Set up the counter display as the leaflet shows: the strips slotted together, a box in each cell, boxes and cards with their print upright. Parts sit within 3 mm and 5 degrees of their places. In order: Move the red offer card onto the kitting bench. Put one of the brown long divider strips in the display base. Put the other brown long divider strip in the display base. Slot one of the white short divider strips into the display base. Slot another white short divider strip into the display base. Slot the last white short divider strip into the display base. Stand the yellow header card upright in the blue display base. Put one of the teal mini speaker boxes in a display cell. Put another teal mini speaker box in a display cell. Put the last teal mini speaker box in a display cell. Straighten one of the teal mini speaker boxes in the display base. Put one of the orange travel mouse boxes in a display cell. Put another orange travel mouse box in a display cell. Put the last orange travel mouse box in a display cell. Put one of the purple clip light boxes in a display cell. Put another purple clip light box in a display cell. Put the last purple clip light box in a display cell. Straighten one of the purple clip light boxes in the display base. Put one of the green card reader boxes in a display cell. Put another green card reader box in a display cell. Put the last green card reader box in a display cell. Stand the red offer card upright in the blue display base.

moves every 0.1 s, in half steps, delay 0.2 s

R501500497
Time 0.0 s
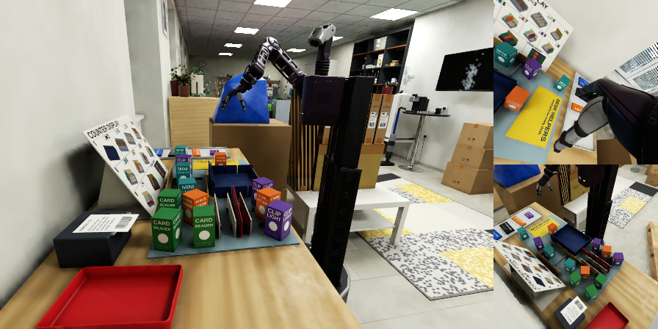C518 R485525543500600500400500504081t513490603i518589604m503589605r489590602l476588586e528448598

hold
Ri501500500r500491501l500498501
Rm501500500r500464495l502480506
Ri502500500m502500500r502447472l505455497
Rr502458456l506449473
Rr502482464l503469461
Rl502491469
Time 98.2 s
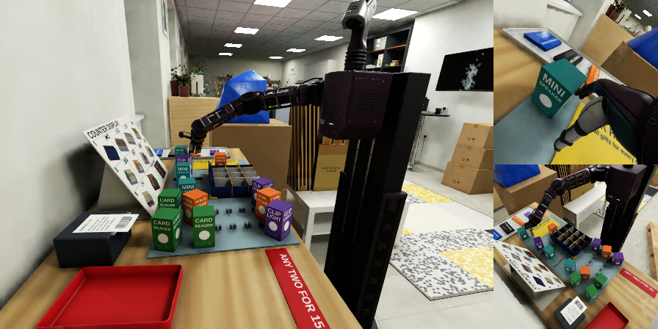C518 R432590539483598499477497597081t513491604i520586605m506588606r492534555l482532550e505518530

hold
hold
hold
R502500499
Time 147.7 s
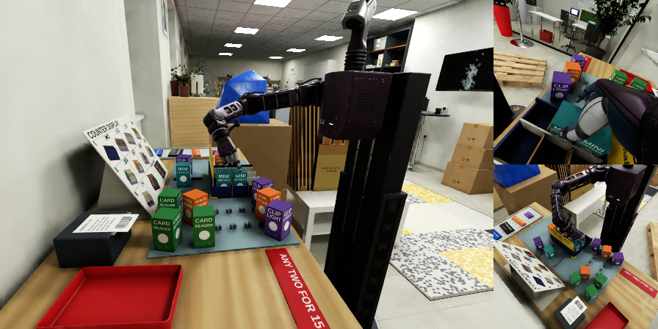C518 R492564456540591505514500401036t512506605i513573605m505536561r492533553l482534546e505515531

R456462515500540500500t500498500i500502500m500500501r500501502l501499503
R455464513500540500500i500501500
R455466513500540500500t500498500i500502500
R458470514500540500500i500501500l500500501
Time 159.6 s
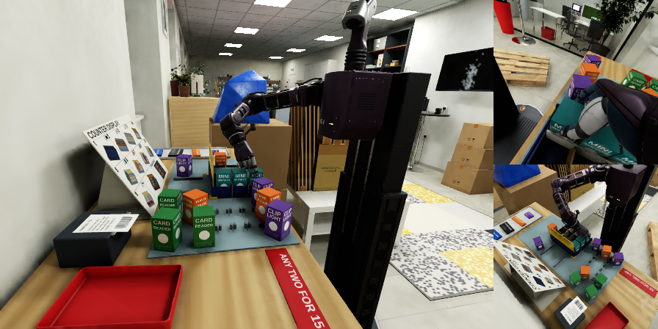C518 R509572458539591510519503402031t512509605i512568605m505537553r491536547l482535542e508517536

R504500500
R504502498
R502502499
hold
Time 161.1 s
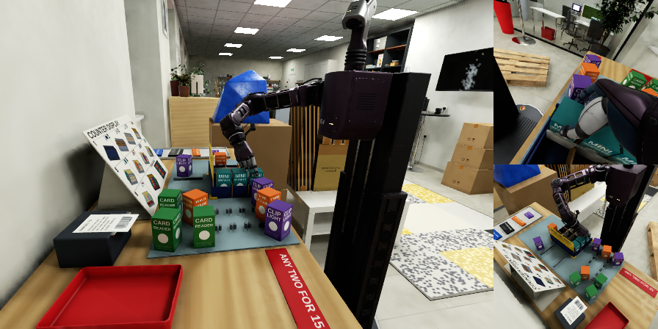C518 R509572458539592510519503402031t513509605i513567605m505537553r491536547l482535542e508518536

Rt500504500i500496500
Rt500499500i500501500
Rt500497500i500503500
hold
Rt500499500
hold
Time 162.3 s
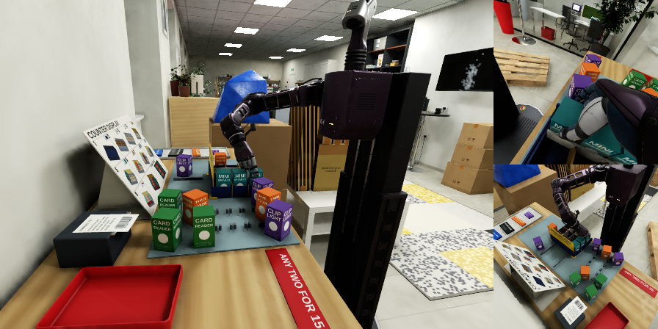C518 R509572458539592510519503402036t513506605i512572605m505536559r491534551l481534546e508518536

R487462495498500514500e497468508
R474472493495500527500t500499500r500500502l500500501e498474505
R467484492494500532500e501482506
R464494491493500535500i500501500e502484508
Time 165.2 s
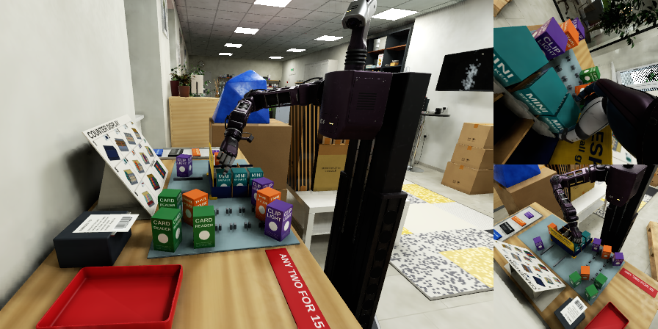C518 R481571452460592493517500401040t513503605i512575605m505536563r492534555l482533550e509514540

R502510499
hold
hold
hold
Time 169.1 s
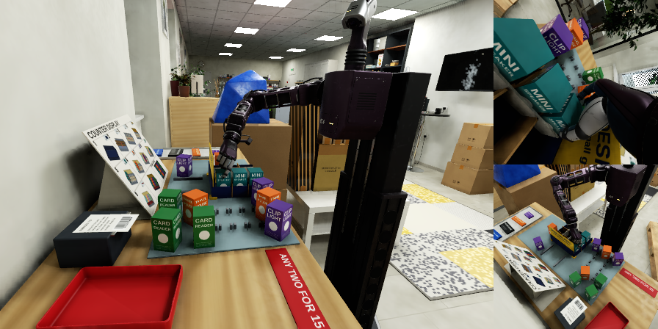C518 R481573452460591493520501402036t513506604i513572605m505538554r492535548l482534544e509515539

R501494497m500500505l500500502
R501476497m500499504r500500502l500500501
R500456496499502498500t500499500i500501500m500499503l500500501
R496442482497510490500r500500502l500500501
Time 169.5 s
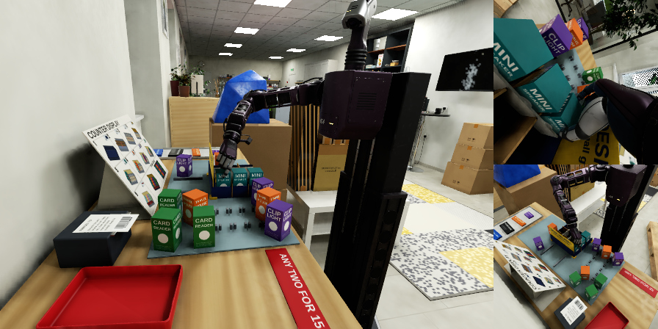C518 R480571452460591493520501402036t513506604i513572605m505537560r492534552l482533547e508514539

R490436465497516484500t500498500i500502500m500500501r500500502l501500503e482464473
R485442452496522478500
R482452446495524476500t500498500i500503500
R482456446492526475500
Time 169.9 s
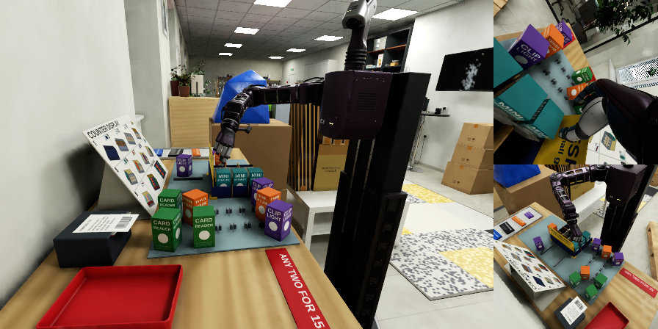C518 R479560446469595495509498400038t513505604i513573605m505537562r492534555l482533550e505507534

R482460449492526475500t500498500
R482466449492526475500
R483474448493526477500t500498500i500502500
R482484446493526477500
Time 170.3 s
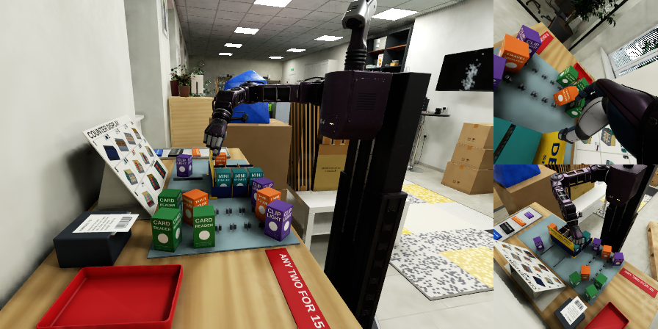C518 R474551434489599494487492401041t513503604i513576605m505537562r492534555l483533550e502505524

R481494447492526475500
R482506449492524475500
R482516451492526475500
R483526448493526477500
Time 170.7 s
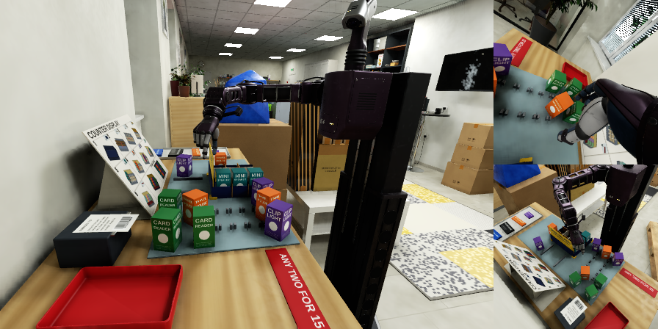C518 R471550424504599490470492405043t513501604i513577605m505537562r492534555l483533550e500506513

R483532448493526477500
R484538450493526477500
R482540451493524477500e507526441
R483542452494524478500
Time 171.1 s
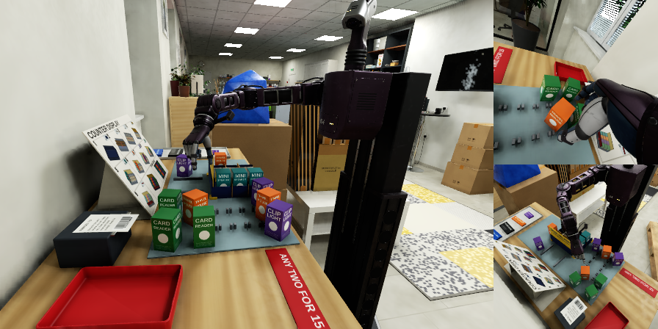C518 R468557413520596483451495413043t513501604i513577605m505537562r492534555l483533550e500512501

R486542458495522480500
R492538470496514487500
R497532486497508495500
R500518496
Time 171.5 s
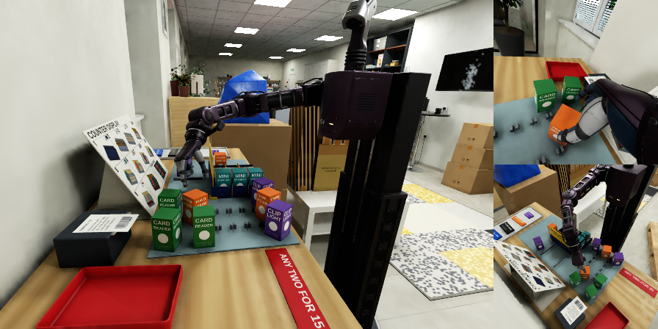C518 R465565405532592475439500421043t513501604i513577605m505537562r492534555l483533550e502518489

hold
hold
R502498499
hold
hold
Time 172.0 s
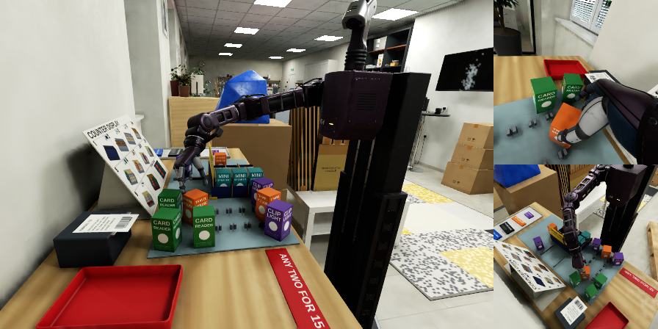C518 R464567404531591474437500422043t513501604i513577605m505537562r492534555l483533550e503519488

R502498499
hold
R502498499
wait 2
R502516499
R502530499
R502534499
R502528499
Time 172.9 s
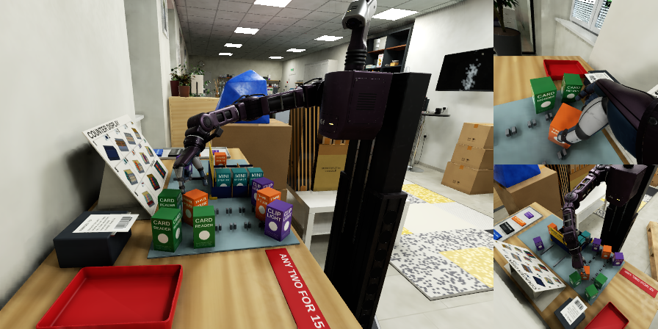C518 R464570404531591474437500422043t513501604i513577605m505537562r492534555l483533550e504521487

R504516498
hold
hold
Rt500505500i500495500
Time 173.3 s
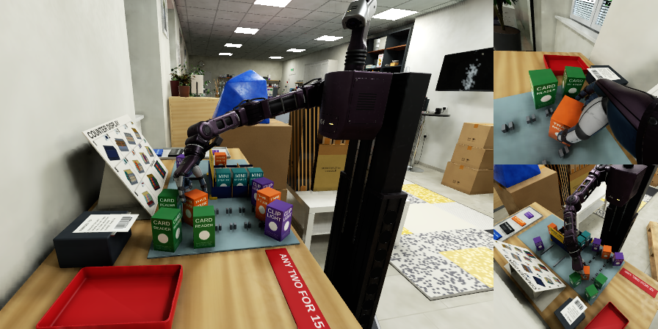C518 R464574404532591474437500422043t513501604i513577605m505537562r492534555l483533550e505523486

hold
Rt500505500i500495500
Rt500504500i500495500
Rt500504500i500495500
Ri500495500
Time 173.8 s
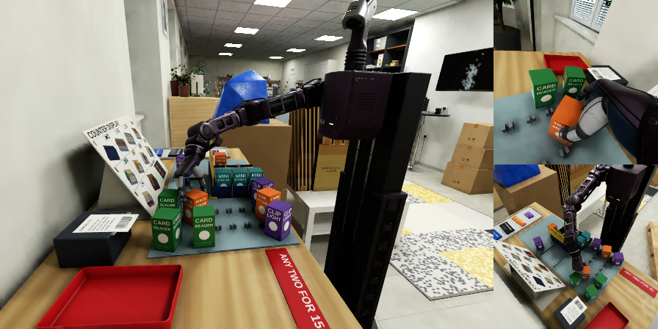C518 R464574404531591474437500422033t513507604i513570605m505537562r492534555l483533550e504523486

Rt500501500i500498500
Rt500507500i500492500m500500499r500500499l500500499
Rt501514499i501487498m500500497r500500497l500500498
Rt501515499i501485498
Rt501517498i501484498m500500497l501500498
R503496501m500500497r499500498l501500498
R503476501r499500498
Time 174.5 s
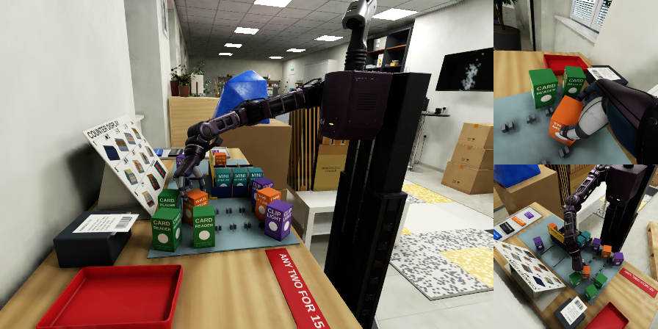C518 R464574404531591474437500422031t513509605i513568605m505537558r492534552l483533548e504523486

R503452501m500500497r500500498l500500498
R512428507500502500500e480450532
R524416517500506500500m500500498r500500498l500500498e478438555
R549432541502516499500m500500498r500500498e481438583
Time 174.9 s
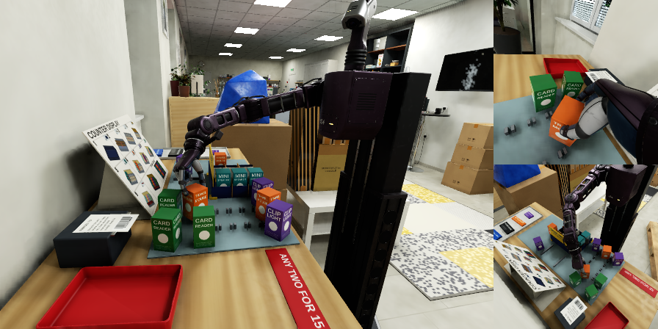C518 R465563405531591474436500423031t513509605i513568605m505537555r492534550l482533546e502518490

R573456562502524499500
R586472576499526498500
R585476578499528498500t500516498m500501499r500501499l500501499
R576474583499528498500
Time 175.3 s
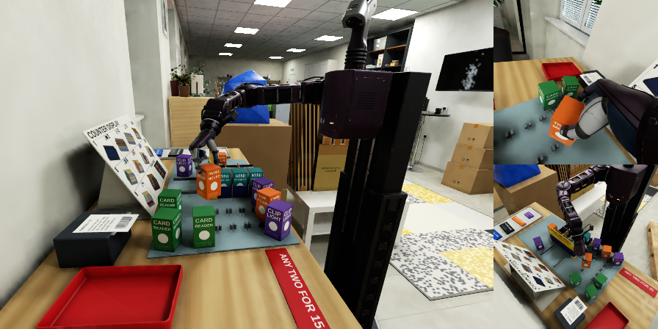C518 R480554419526592469424500435031t513509605i513568605m505537553r492534548l482533544e500506510

R566474588501530497500
R551474595501530497500
R537474602502530499500r499501499l500501499e534486592
R521474606502528499500e542484591
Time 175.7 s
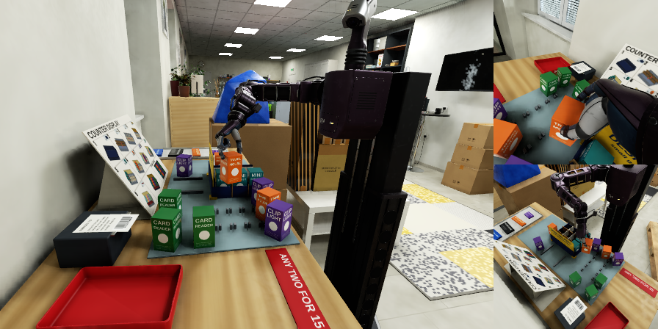C518 R490550435520591464413500451031t512509604i513568605m505538553r492535548l482534544e504504531

R508476607501528497500e550486593
R499476607501528497500e561486588
R497482602502526499500e564488585
R499506579502520499500
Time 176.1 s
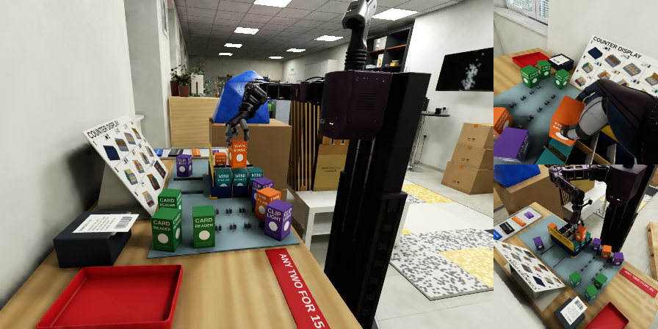C518 R492544458512591460404500471031t512509604i513568605m505538553r491536547l482535543e514501550

R498532550502514499500
R500556522
R500564504
R499556498
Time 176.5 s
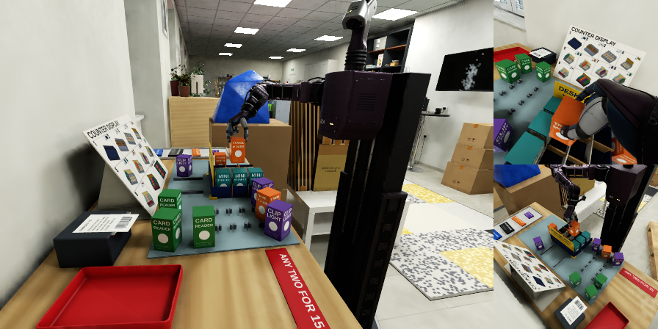C518 R492550470508591460402501481031t512509604i513568605m505538553r491536547l482535543e522504559

R500544500
R502524499
hold
hold
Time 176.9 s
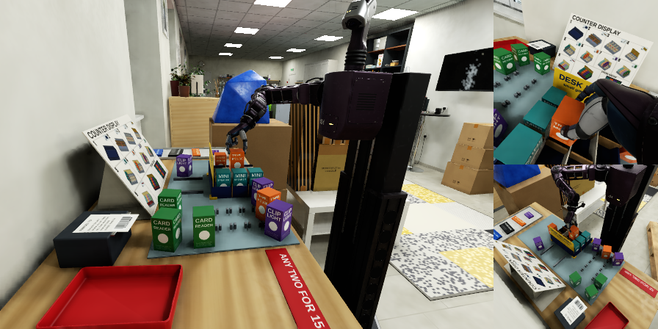C518 R491559470509591460402501481031t512509604i513568605m505538553r491536547l482535543e522509559

hold
hold
R504502498
R504506498
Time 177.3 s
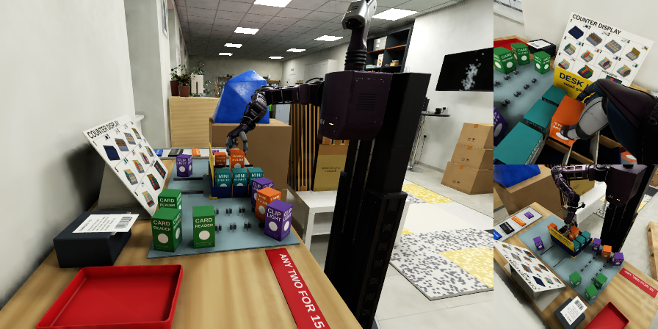C518 R491559470508591460402501481031t512509604i513568605m505538553r491536547l482535543e522509559

R502508499498500501500
R502510499
R502510499
R501510497
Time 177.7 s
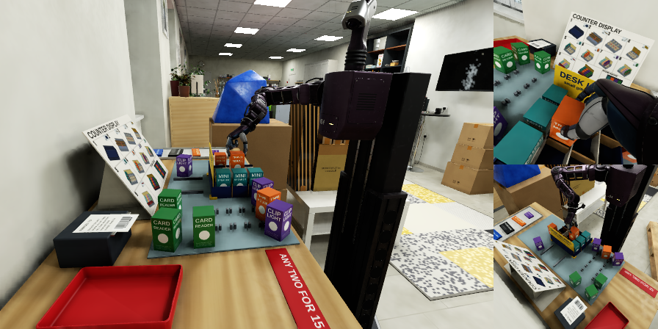C518 R492561470508591459402500481031t512509604i513568605m505538553r491536547l482535543e522510559

R501512497
R502512499
R502510499
R502510499t502516498r500501500
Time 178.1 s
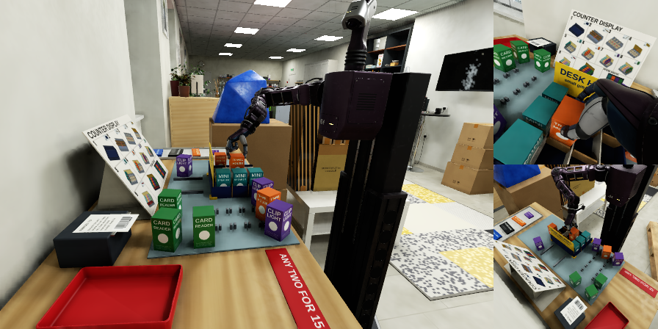C518 R492564470508591459402500481031t512509604i513568605m505538553r491536547l482535543e522512559

R503512496
R503512496
R501510497
R502510499
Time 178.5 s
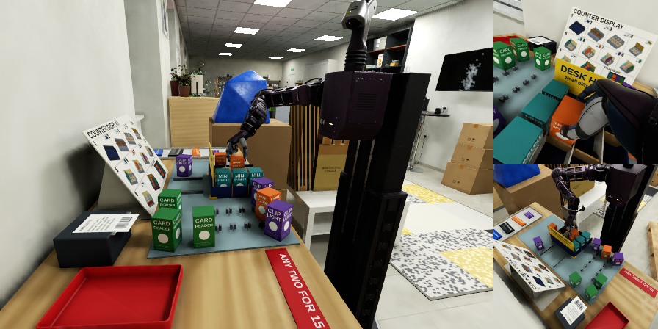C518 R492566470508591459402500481031t512509604i513568606m505538553r491536547l482535543e522513559

R502510499e499498498
R502510499
R501510497
R501512497
